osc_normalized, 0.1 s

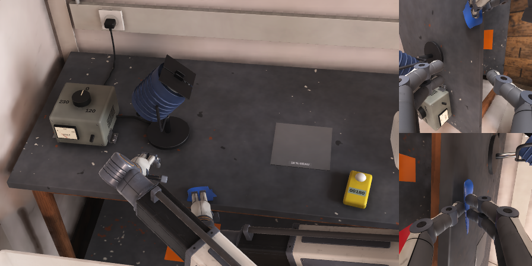R 646 30 32, 78 -43 -45, 40 -22 89, 0, tips 0 -9 147, 12 8 148, -12 8 148. L 689 152 182, 36 -46 -81, -50 64 -59, 60, tips 0 39 146, 12 -38 147, -12 -38 147. Camera -282 581 1453, 59 -36 -73, -57 -82 -6

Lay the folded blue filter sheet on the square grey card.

[0.001, 0.001, 0.004, 0.000, 0.000, 0.000, 1.00, 0.000, 0.000, 0.000, 0.000, 0.000, 0.000, 0.000, 0.000, 0.000, 0.000, 0.000, 0.000, 0.000, 0.000, 0.000, 0.04, 0.000, 0.000, 0.000, 0.000, 0.000, 0.000, 0.000, 0.000, 0.000]
